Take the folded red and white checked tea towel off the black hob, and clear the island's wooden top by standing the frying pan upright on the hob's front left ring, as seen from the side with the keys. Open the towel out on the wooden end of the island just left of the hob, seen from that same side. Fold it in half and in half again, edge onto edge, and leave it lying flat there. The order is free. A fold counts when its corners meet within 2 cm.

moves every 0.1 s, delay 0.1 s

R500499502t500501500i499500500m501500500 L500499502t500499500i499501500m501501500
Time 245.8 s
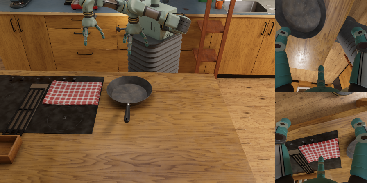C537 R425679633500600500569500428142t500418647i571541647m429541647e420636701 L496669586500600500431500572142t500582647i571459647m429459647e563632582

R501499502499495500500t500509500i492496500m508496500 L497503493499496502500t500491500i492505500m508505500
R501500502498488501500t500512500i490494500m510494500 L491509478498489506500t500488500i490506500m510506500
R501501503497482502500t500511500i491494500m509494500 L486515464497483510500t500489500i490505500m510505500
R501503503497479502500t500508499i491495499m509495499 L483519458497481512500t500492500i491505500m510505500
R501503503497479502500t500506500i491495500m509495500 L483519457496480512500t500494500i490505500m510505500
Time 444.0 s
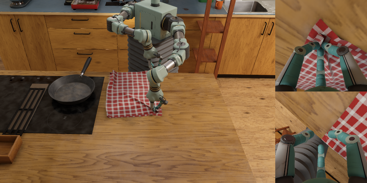C537 R532720610533594503406533491039t500472647i524514647m476514646e462665657 L526734520504600508459509409002t500509648i508494648m494494649e565669573

Li493505499
Lt500491495i490507493m510509493
Lt500478487i475516479m527517479
Lt500468477i464522462m538523462
Lt500466474i462524457m539525457
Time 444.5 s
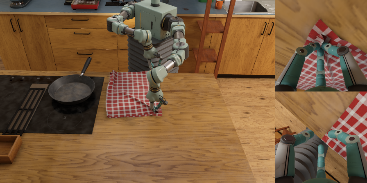C537 R532720610533594503406533491039t500472647i524514647m476514646e462665657 L526734519504600508459509409000t500509647i506495648m496495648e564669573

Li462524458
Lm538524458
Lt500467475
R498500500500500501500t500505500i496497500m504498500 L501497503
R493503496 L501492503
R488506492500500502500t500505500i496497500m504498500 L501486502
R485508490500500503500t500505500i495498500m504497500 L500482502
R484508490499500503500m504497500 L500481503
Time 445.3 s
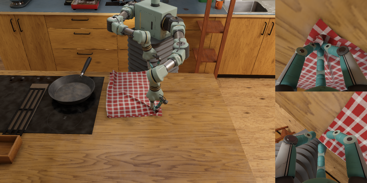C537 R529722608531595504406531491029t500478647i520511647m480512646e462665657 L526732519504600508459509409000t500508647i506494648m496495647e565668573

R485508490499500503500t500506498i492495497m507495497 L500481503
R487507491499500503500t500501500i499499500m501499500 L501483503
R492505495 L501488503
Rm498501502
hold
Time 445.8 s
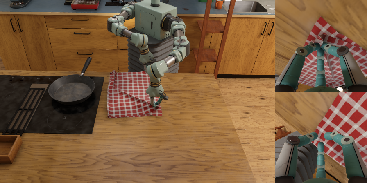C537 R523725604527596503404527491021t500482646i516509646m484509646e463665657 L526726519504600508459509409000t500508647i506494648m496495647e565664573

R500498502
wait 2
R500503502 L500503509
R500508502 L499507516
R500513502 L500511522
R500513502 L500511522
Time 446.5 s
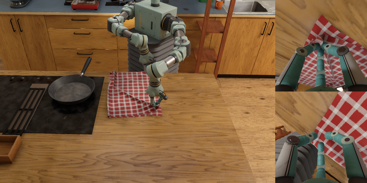C537 R523727604527596503404527491022t500481647i516509647m483509647e463666657 L526727521504600508459509409000t500508647i506494648m496495647e567665573

R500512502 L500511521
R500511502 L499511518
R500509502 L499510513
R500507502 L499508508
R500505502 L500506504
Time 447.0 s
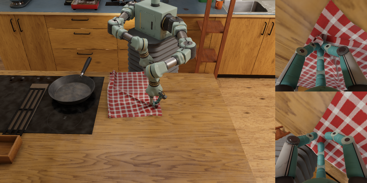C537 R523732604527596503404527491022t500481647i516509647m483509647e463669657 L526733529504600508459509409000t500508647i506494648m496495647e575668573

R500504502 L500506503
R500503502
hold
R500500501 L500503502
hold
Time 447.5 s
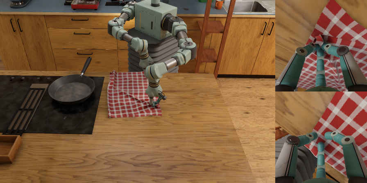C537 R523734604527596503404527491021t500481647i516509647m484509647e463671657 L526734529504600507459508409000t500508647i505494648m496495647e575669573

Rm500501500
R500500502i501501500
R500500506
R500500510
R499500514
R499500515
